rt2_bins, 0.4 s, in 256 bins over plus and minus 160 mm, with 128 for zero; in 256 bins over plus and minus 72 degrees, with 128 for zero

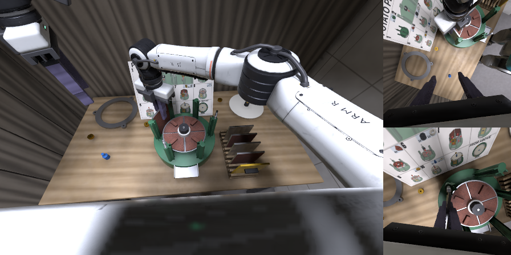R 502 104 162, 0 0 -100, -48 -88 0, 7. L 451 293 345, 0 0 -100, -86 -51 0, 70. Base. Head -3 56. Camera 141 -4 595, 56 -3 -83, -5 -100 0

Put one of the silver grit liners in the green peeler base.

0 128 128 127 128 128 128 215 128 128 128 128 128 128 116 128 128 128 128 128
